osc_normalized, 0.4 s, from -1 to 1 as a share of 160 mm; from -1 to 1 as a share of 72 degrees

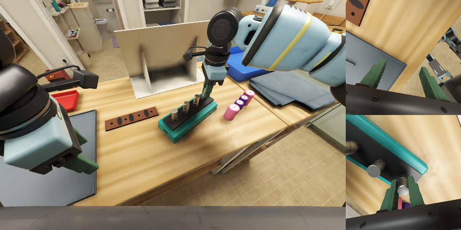R 565 -128 91, 0 0 -100, 100 1 0, 19. L 306 184 146, 0 0 -100, -75 -66 0, 66. Base. Head 0 51. Camera 216 0 382, 63 0 -77, 0 -100 0

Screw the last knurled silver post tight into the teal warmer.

[-0.001, 0.000, 0.000, 0.000, -0.006, 0.005, 0.47, 0.000, 0.000, 0.000, 0.000, 0.000, 0.000, -0.20, 0.000, 0.000, 0.000, 0.000, 0.000]
